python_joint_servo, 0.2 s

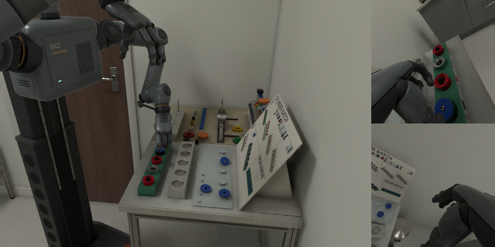R joints 83 65 -40 114 -103 102 -118, 469 -84 489, 0 0 -100, 100 0 0, 96, tips 17 -13 122, 29 106 123, 6 107 125, -18 107 121. L joints 24 82 -77 134 19 -26 37, 368 152 68, 0 -1 -100, -61 79 0, 33, tips 17 -10 112, 27 -77 109, 6 -43 71, -13 -42 62. Torso joints 791. Base. Camera 903 -685 645, -41 80 -43, 89 45 0
right.servo_j([1.450, 1.140, -0.695, 1.994, -1.797, 1.777, -2.061])
right.gripper.move(0.096)
right.move_thumb(0.017, -0.013, 0.122)
right.move_index(0.029, 0.106, 0.123)
right.move_middle(0.006, 0.107, 0.125)
right.move_ring(-0.018, 0.107, 0.121)
left.servo_j([0.425, 1.434, -1.338, 2.343, 0.330, -0.453, 0.645])
left.gripper.move(0.033)
left.move_thumb(0.017, -0.010, 0.112)
left.move_index(0.027, -0.077, 0.109)
left.move_middle(0.006, -0.043, 0.071)
left.move_ring(-0.013, -0.042, 0.062)
torso.move(0.791)
base.move(0.000, 0.000, 0.000)

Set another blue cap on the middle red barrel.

right.servo_j([1.448, 1.140, -0.696, 1.991, -1.799, 1.775, -2.063])
left.servo_j([0.515, 1.411, -1.342, 2.345, 0.429, -0.510, 0.630])
left.gripper.move(0.030)
left.move_thumb(0.017, -0.014, 0.108)
left.move_index(0.027, -0.078, 0.109)
left.move_middle(0.006, -0.044, 0.074)
left.move_ring(-0.013, -0.041, 0.066)
base.move(0.000, 0.000, 0.001)
